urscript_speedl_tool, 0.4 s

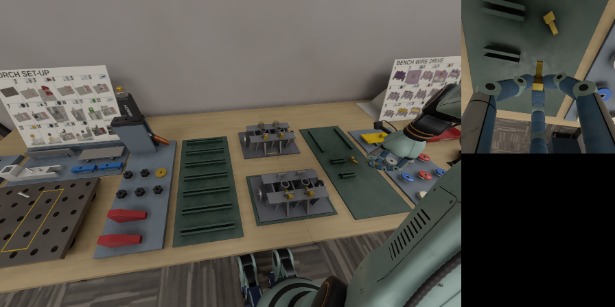R 533 455 329, 1 100 1, 98 0 -18, 8, tips 0 -14 145, 12 8 145, -7 4 143. Base. Camera 536, 0 77 64, 100 0 0

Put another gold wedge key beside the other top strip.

speedl(in_tool([-0.010, -0.070, -0.046, 0.02, 0.03, -0.71]), a=5)
rq_move(255)
set_thumb([0.000, 0.007, -0.003])
set_index([-0.008, -0.007, -0.006])
set_middle([0.007, -0.005, -0.006])
set_base([0.000, 0.000, 0.000])
